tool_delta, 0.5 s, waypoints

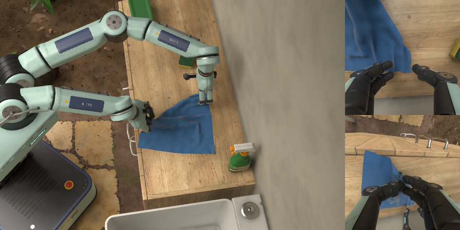R -80 1611 778, 30 91 30, -19 -25 95, 0, tips 0 -6 173, 15 9 176, -15 8 176. L 142 1627 908, 0 100 1, -15 -1 99, 47, tips 0 36 177, 15 -34 178, -15 -33 178. Camera 2509, 1 90 44, 100 -1 0

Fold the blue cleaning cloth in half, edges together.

R500500500t500520489i500481491m500483492 L493509530499500500486t500491499i500508499m500508500
